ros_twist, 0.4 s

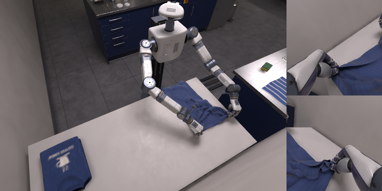R 778 -103 61, 22 30 -93, 92 26 30, 0, tips 14 36 126, 20 51 126, 3 51 127, -13 46 122, -28 49 109. L 768 207 61, 24 -29 -93, -93 21 -30, 0, tips 16 -39 125, 22 -51 126, 4 -48 126, -12 -47 122, -28 -49 110. Base. Camera 1020 -689 1183, -53 25 -81, 43 90 0

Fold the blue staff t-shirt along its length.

right_twist: {linear: {x: 0.006, y: -0.007, z: 0.123}, angular: {x: -0.01, y: -0.16, z: -0.04}}
right_gripper: {position: 0.000}
right_thumb: {thumb_x: 0.000, thumb_y: 0.000, thumb_z: 0.000}
right_index: {index_x: 0.000, index_y: 0.000, index_z: 0.000}
right_middle: {middle_x: 0.000, middle_y: 0.000, middle_z: 0.000}
right_ring: {ring_x: 0.000, ring_y: 0.000, ring_z: 0.000}
right_little: {little_x: 0.000, little_y: 0.000, little_z: 0.000}
left_twist: {linear: {x: 0.026, y: -0.011, z: 0.121}, angular: {x: 0.01, y: -0.14, z: -0.07}}
left_gripper: {position: 0.000}
left_thumb: {thumb_x: 0.000, thumb_y: 0.000, thumb_z: 0.000}
left_index: {index_x: 0.000, index_y: 0.000, index_z: 0.000}
left_middle: {middle_x: 0.000, middle_y: 0.000, middle_z: 0.000}
left_ring: {ring_x: 0.000, ring_y: 0.000, ring_z: 0.000}
left_little: {little_x: 0.000, little_y: 0.000, little_z: 0.000}
cmd_vel: {linear: {x: 0.000, y: 0.000}, angular: {z: 0.000}}
